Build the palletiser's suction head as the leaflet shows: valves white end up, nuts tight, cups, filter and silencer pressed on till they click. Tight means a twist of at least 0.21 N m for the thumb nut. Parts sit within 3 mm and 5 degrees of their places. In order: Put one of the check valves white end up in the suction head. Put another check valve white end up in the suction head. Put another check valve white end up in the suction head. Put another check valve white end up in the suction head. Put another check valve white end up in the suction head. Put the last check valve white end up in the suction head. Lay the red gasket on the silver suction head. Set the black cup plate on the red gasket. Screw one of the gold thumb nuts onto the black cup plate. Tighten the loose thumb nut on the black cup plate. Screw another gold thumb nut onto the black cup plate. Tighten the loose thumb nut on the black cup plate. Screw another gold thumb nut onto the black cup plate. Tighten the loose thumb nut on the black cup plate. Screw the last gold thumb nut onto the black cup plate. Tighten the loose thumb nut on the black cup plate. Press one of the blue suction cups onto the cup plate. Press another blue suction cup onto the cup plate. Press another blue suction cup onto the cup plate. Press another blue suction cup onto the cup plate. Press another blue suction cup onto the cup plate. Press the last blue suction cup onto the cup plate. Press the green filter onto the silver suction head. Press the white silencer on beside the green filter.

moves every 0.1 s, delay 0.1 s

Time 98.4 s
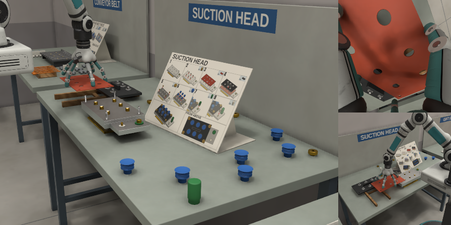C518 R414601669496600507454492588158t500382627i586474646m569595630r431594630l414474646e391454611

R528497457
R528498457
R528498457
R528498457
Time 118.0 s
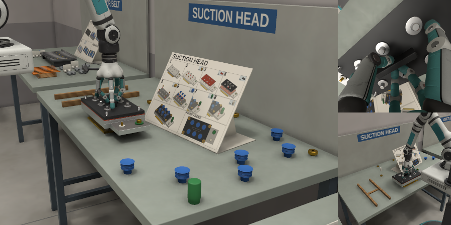C518 R448607618499600499589501546015t500485646i589471645m509513647r492513646l409470645e411453592

Rt500494500i512496493m504505500r495504500l489497494
Ri513496492r496504500l487496492
Rt500498501i513496492m502502501l489496492
R500495499i512496491r500501501l489496491
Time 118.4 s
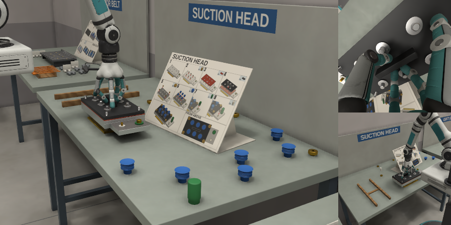C518 R448607618499600499589501546026t500479646i601467639m513517646r488517646l399467639e411453592

R500487499i509497493l488496490
R499478499i508497494l490497491
R499473499l496499496
R499476499i503499497l497499497
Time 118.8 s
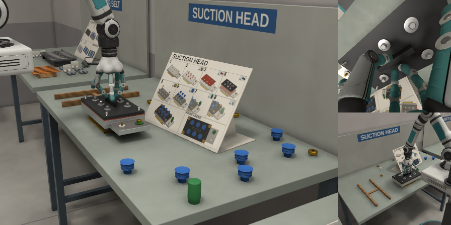C518 R447600618500600499589501547026t500479647i611464631m513517647r488517647l390464632e408450589

R500487499l498499498
Ri501500499
Rl496499496
Ri502499498
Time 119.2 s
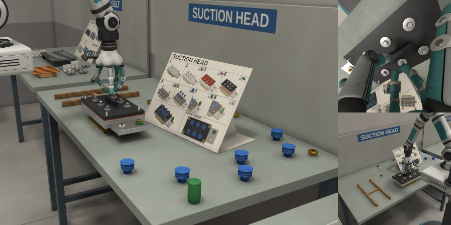C518 R448596618499600499589501547026t500479647i610464632m513517647r488517647l390464632e404447587

Rt500497501i502499498m501502501r498502501l497499497
Rt500482506i496501503m510514505r489514505l503501503
Rt500458506i487504509m524534506r475534506l513504509
Rt500443500i480507512m534547500r466547500l521507513
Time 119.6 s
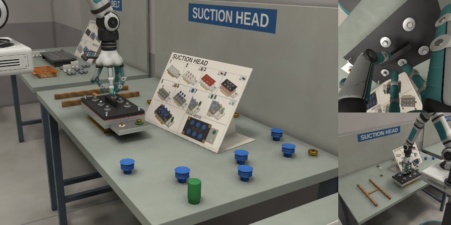C518 R447596618499600499589501547047t500468651i607465635m518525650r482525650l392465634e404447587

Rt500453495i482506510m530542495r470542495l519506511
Rt500472493l512504505
Rt500488496i496501501
Rl502501500
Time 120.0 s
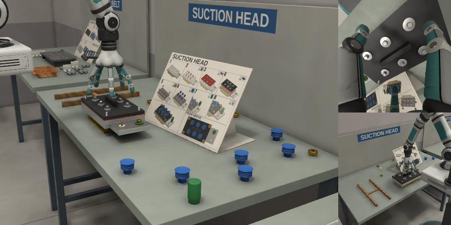C518 R447596618499600499589501547158t500413647i587472647m551571648r449571648l414472646e404447587

Rr499501499
hold
R498499503t500508500i497501500m499498499r502498499l503501500
R496499514t500512500i493502500m496495499r504495499l506502500
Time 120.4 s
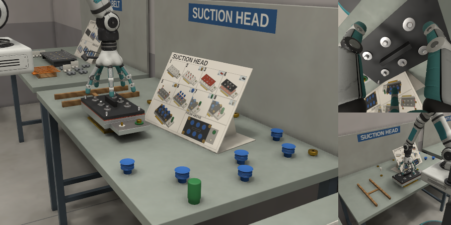C518 R447596618499600499589501546158t500412647i585472647m552572647r448572647l416473647e404447587

R493499528t500512500i491503500m495493500r505493500l509503500
R489500542t500509500i491503500m494492500r505492500l510503500
R486499552t500506500i491503500m494492500r506492500l510503500
R485499556t500504500i490503500m494491500r506491500l510503500
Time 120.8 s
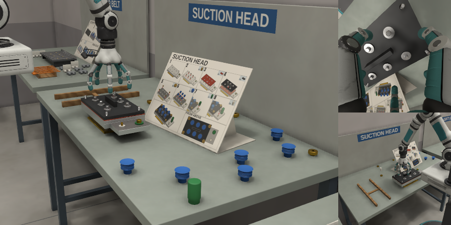C518 R444596633500600498589501546139t500425647i575476647m546564647r454563647l426476647e403448593

R485499557t500504500i489504500m494491500r507491500l510503500
R485499558t500505500i489504500m494491500r507491500l510503500
R485499557t500506500i489504500m493491500r507491500l511504500
R486499554t500507500i490503500m493491500r506491500l511504500
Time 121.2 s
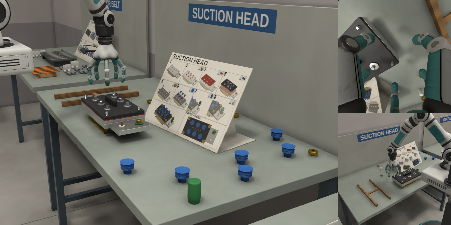C518 R438596659500600498589501546117t500431647i562480647m538553647r462553647l438480647e399454605

R488498546t500507500i489503500m493491500r506491500l511504500
R491498533t500508500i489503500m493491500r507491500l511503500
R494499520t500508500i489504500m493490500r507490500l511503500
Rt500508500i489504500m493490500r507490500l511504500
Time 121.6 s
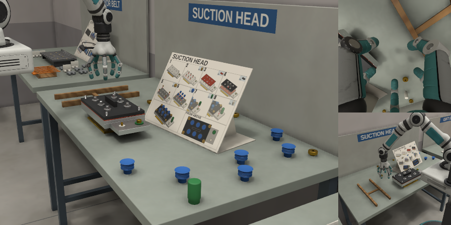C518 R433596678500600498589501547093t500440647i549484647m530542647r470542647l452484647e397461615

R500498500t500509500i489504500m493490500r507490500l511504500
Rt500510500i489504500m493490500r507491500l511504500
Rt500511500i489504500m493491500r507491500l511504500
Rt500511500i489504500m493491500r507491500l511504500
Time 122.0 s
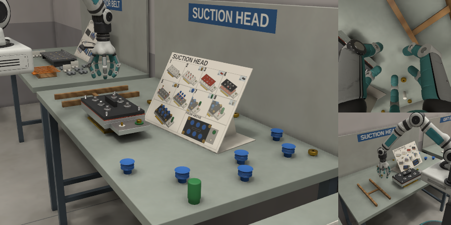C518 R433596679499600499589501547066t500452647i536488647m522530647r478530647l465489647e397462616

Rt500511500i494502500m497495500r503495500l505502500
Rt500511500i495501500m497496500r503495500l505501500
Rt500511500 B502498500
Rt500503499i494502498m496495498r504495498l506502498 B507494500
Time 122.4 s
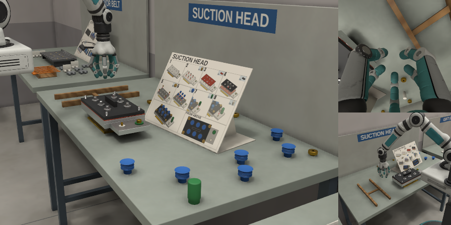C518 R433596679499600499589501547045t500466647i528491647m517523647r483523647l473491647e397462616

Rt500509496i485505493m491488493r509488493l515505493 B515488500
Rt500503500i500501500m501500500r500501500l499500500 B523481500
Rt500504499i497501499m499498499r502498499l502501499 B529475500
Rt500507498i493502497m496494497r504494497l507502497 B535470500
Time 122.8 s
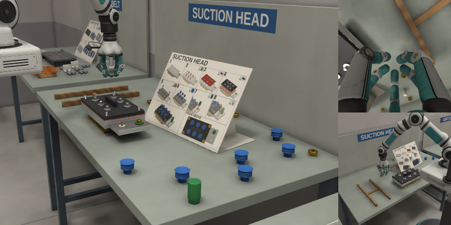C518 R445596677500600499589501547031t500474646i521494645m513518645r487518645l479493645e409462614

Rt500499501i505498502m503504502r497504502l496498502 B540466500
Rm504506503 B544463500
Rt500496502 B547460500
Rl496499501 B548459500
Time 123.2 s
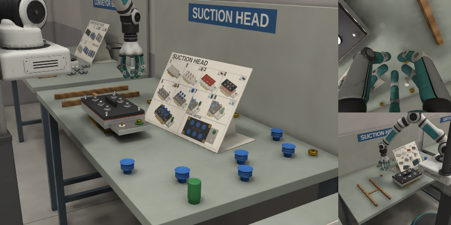C518 R467596674500600499589501547035t500474646i524492646m515520646r486520646l477492646e427462612

B548459500
B547461499
B545463500
B541466500
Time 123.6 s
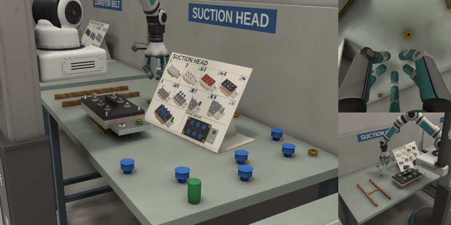C518 R498596670499600499589501546038t500473646i526492647m516522646r484522647l475492646e461462607

B536469500
B530474500
B523480500
B516486500
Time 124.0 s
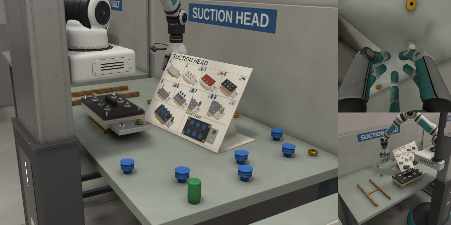C518 R514596667499600499589501546038t500473646i526492647m516522646r484522647l475492646e476462605

B508493500
hold
hold
hold
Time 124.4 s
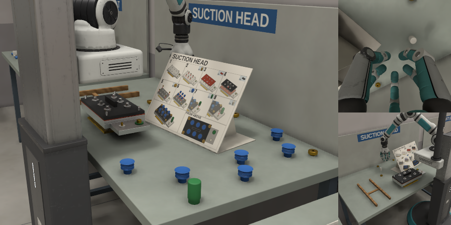C518 R517595667500600499589501546038t500473646i526492647m516522646r484522647l475492646e481462604

hold
hold
hold
R499499499
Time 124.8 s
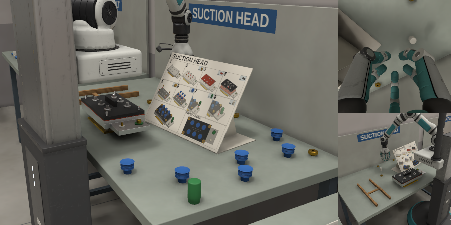C518 R518596667499600499589501546038t500473646i526492647m516522646r484522647l475492646e481462604

hold
hold
hold
R505506506
R512515514
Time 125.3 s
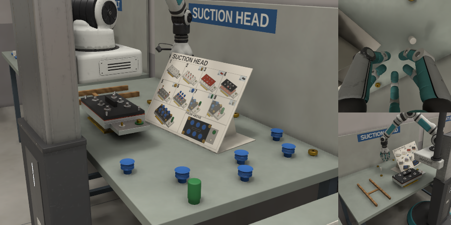C518 R518596667499600499589501546038t500473646i526492647m516522646r484522647l475492646e481462604

R519525523
R525530531501500499500
R529531533
R529528531502500500500
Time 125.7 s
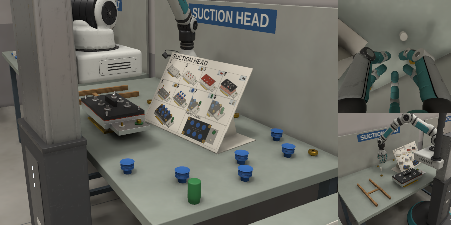C518 R526606677500600499589501546038t500473646i526492647m516522646r484522647l475492646e487476612

R525520524
R518511516
R509504507501500499500
R503500501
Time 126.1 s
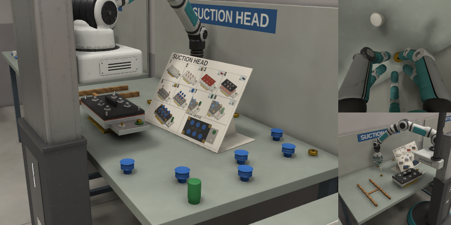C518 R537616689499600500589501546038t500473646i526492647m516522646r484522647l475492646e493495617

hold
hold
R501505500
R502513502
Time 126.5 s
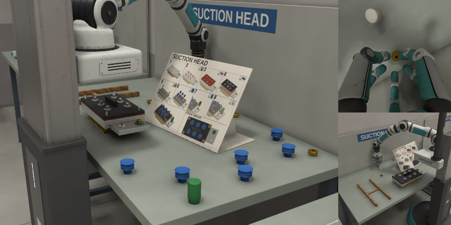C518 R538616689500600500589500546038t500473646i526492647m516522646r484522647l475492646e493495617

R503519502
R502521501
R501518499
R500512499
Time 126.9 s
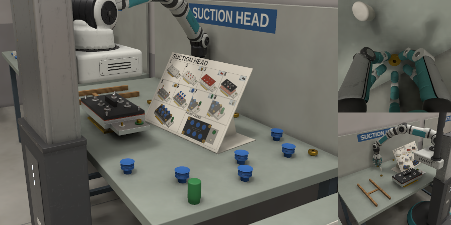C518 R539624690500600500589500546038t500473646i526492647m516522646r484522647l475492646e494503619

R500505499
hold
hold
hold
hold
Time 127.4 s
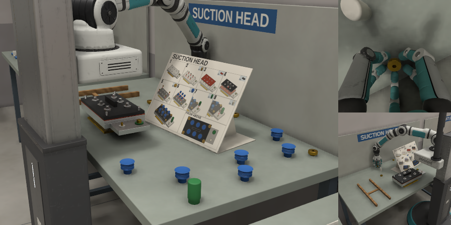C518 R539628690500600500589500546038t500473646i526492647m516522646r484522647l475492646e495506619

Rt500503500i496501500m498497500r502497500l503501500
Rt500505500i495502500m497496500r503496500l504501500
Ri495502500m497496500r503496500l504501500
Rt500505500i495502500m497496500r503496500l504502500
Rt500505500i495502500m497496500r503496500l504502500
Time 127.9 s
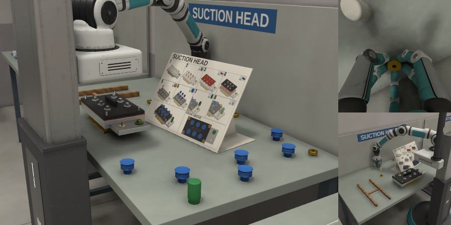C518 R539628690500600500589500546029t500478646i521493647m513518647r487518647l478493647e495506619

Rt500499500i499500500m497496500r503495500l501500500
Rt500503498i494501497m497496497r503495497l505501497
Rt500508495i488504493m493490493r507490493l512503493
Rt500514493i482506489m490486490r511486489l518506490
Ri482507489
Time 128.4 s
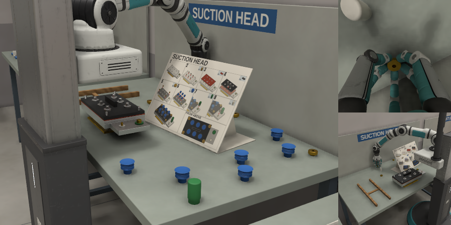C518 R539628690500600500589500546024t500479646i519493647m511516646r488516646l480493646e495506619

hold
hold
Rm491486491
Rr510486490
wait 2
R498486498500496499500
R493474496500490499500
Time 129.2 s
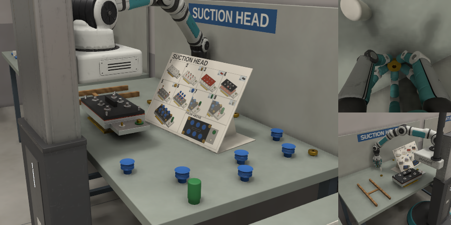C518 R539628690500600500589500546023t500480646i519494646m511516646r489516646l480494646e495506619

R479468490500479500500
R464468483500469500500
R452471479500463500500
R446476477499459500500
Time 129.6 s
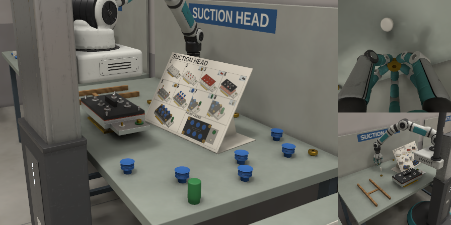C518 R530616687501600501570499571023t500480646i519494646m511516646r489516646l480494646e490489617

R447481478499458500500
R451485480499457501500l517504491
R458488484499457501500
R465489487499457500500
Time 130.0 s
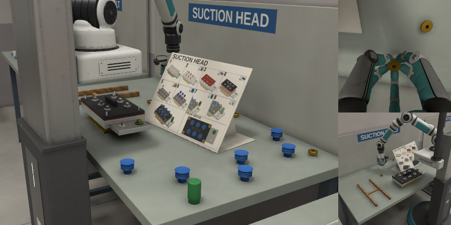C518 R507607678501600501514499599023t500480646i519494646m511516646r489516646l480494646e478471613

R471490489500457500500
R474492491500456501500
R476493492499456500500
R477493492499457500500
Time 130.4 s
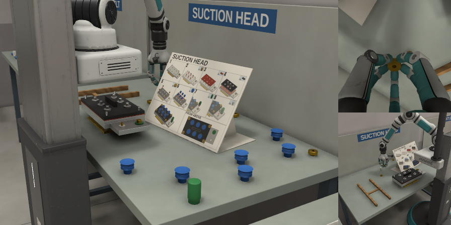C518 R494603674500600501449499586023t500480646i519494646m511516646r489516646l480493646e471463610

R478493491500457500500
R478493490500457500500
R476494488499457500500
R475493488500457500500m492485491r509486491l517504491
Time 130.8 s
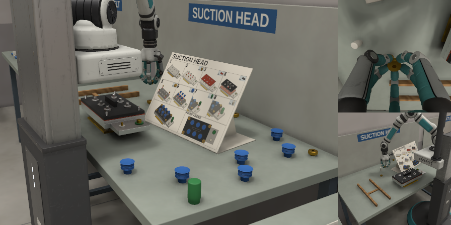C518 R484601670501600500407500536023t500480646i519494646m511516646r489516646l480493646e465459608

R474493486500457501500
R472492485500457500500
R470491484500457500500
R468490482500456500500
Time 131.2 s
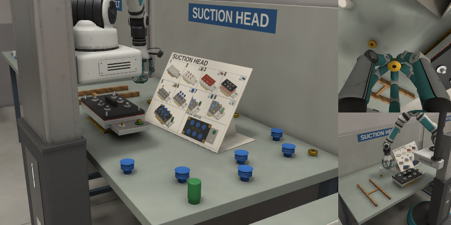C518 R472598665500600501404501471023t500480646i519494646m511516646r488516646l480493646e459454604

R466489481500456500500
R464488480499458500500
R467490482499463500500
R473494485500470501500
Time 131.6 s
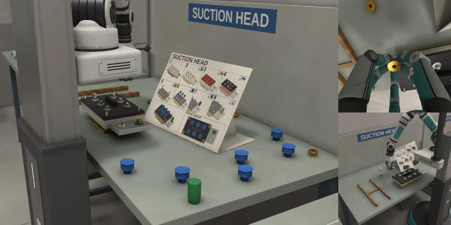C518 R457594658501600500443501418023t500480646i519494646m511516646r488516646l480493646e452448598

R481502489500482501500
R487507492500492500500
R493506495
hold
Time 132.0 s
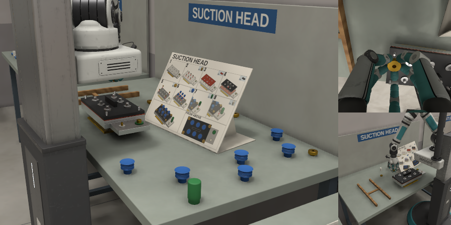C518 R447595653501600500471500404023t500480646i519494646m511516646r488516646l480493646e447447596

hold
hold
hold
hold
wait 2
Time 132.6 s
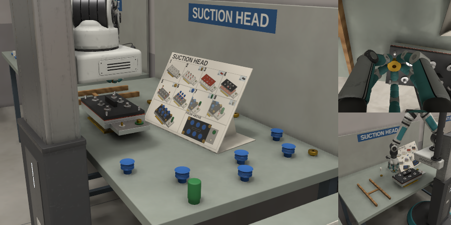C518 R447595653500600500471500404023t500480646i519494646m511516646r488516646l480493646e447447596

R501507499501500500500
R501515499502500500500
R501519498502500499500
R500518498
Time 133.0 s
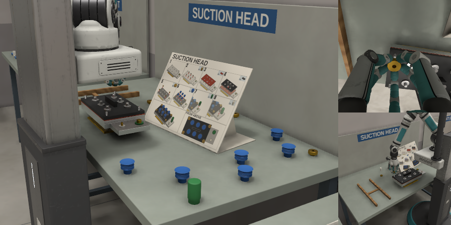C518 R447599653501600502471502404023t500480646i519494646m511516646r488516646l480493646e447449599

R500513498
R500508499501500500500
R500506499
R500505499
